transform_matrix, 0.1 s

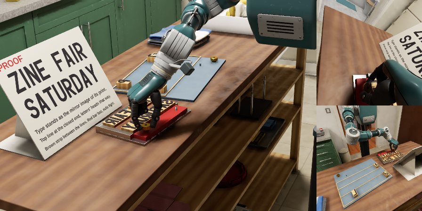R 365 169 41, 0 1 -100, 63 78 1, 11, tips 18 29 124, 15 64 125, 7 45 62, -10 43 56, -22 42 51. Base. Camera -291 1236 664, 45 -79 -41, -88 -48 -5
matrix: -0.779 0.628 -0.001 0.365 0.628 0.779 0.007 0.169 0.005 0.005 -1.000 0.041; gripper: 0.011; thumb: 0.018 0.029 0.124; index: 0.015 0.064 0.125; middle: 0.007 0.045 0.062; ring: -0.010 0.043 0.056; little: -0.022 0.042 0.051
base: 0.000 0.000 0.000

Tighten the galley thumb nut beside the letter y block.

matrix: -0.779 0.627 -0.002 0.364 0.627 0.779 0.006 0.169 0.005 0.004 -1.000 0.041; gripper: 0.014; thumb: 0.018 0.026 0.124; index: 0.015 0.066 0.125; ring: -0.011 0.044 0.055; little: -0.021 0.041 0.051
